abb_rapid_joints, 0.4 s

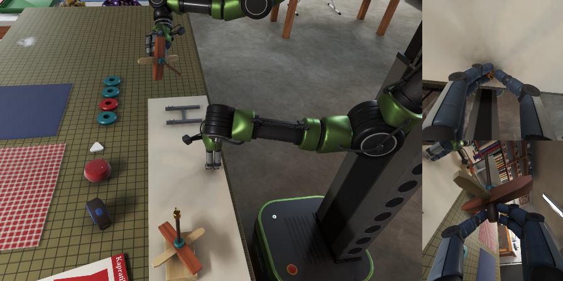R joints 26 41 46 43 -106 -88, 672 -274 232, 25 96 -10, 30 2 95, 13, tips 0 -16 145, 12 15 145, -12 14 146. L joints -17 12 78 38 -77 106, 524 12 20, 0 0 -100, 5 -100 0, 4, tips 0 11 145, 12 -7 146, -12 -12 146. Torso joints 761. Base. Camera 638 618 712, -13 -71 -70, -99 14 4
T_ROB_R: MoveAbsJ [25.6,41.1,45.6,42.7,-105.8,-88.1], vmax, fine, tool0;
T_ROB_R: g_MoveTo 13.0;
T_ROB_R: Set_thumb [0.0,-15.9,144.7];
T_ROB_R: Set_index [11.5,15.0,145.1];
T_ROB_R: Set_middle [-11.5,13.6,146.1];
T_ROB_L: MoveAbsJ [-17.3,12.1,78.3,38.5,-77.4,105.7], vmax, fine, tool0;
T_ROB_L: g_MoveTo 3.5;
T_ROB_L: Set_thumb [0.0,11.5,144.9];
T_ROB_L: Set_index [11.5,-6.7,146.0];
T_ROB_L: Set_middle [-11.5,-11.6,146.3];
Set_torso [761.1];
Set_base [0.0,0.0,0.0];

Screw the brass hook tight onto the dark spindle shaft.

T_ROB_R: g_MoveTo 0.0;
T_ROB_R: Set_thumb [0.0,-1.1,139.2];
T_ROB_R: Set_index [11.5,2.1,140.1];
T_ROB_R: Set_middle [-11.5,0.7,141.1];
T_ROB_L: MoveAbsJ [-13.4,10.4,84.9,49.9,-77.2,108.8], vmax, fine, tool0;
T_ROB_L: g_MoveTo 0.0;
T_ROB_L: Set_thumb [0.0,7.5,143.9];
T_ROB_L: Set_index [11.5,-4.6,144.9];
T_ROB_L: Set_middle [-11.5,-7.6,145.3];
Set_base [-0.1,0.0,0.0];
